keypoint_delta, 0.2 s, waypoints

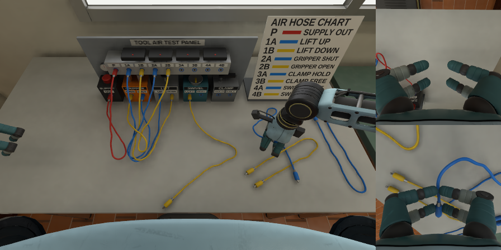R 267 554 257, 0 100 -1, 45 0 89, 0, tips 19 -8 107, 19 8 107, -19 12 107, -19 -11 107. L -450 422 180, 0 100 0, -100 0 0, 28, tips 19 22 109, 19 -22 109, -19 -22 109, -19 22 109. Base. Head 0 60. Camera 613, 0 86 51, 100 0 0

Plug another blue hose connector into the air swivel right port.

R454494528508501500494501504t500509494i500488491m500488491r500512491 L500500500496500500505500500t500500500m500500500r500500500 B500500500
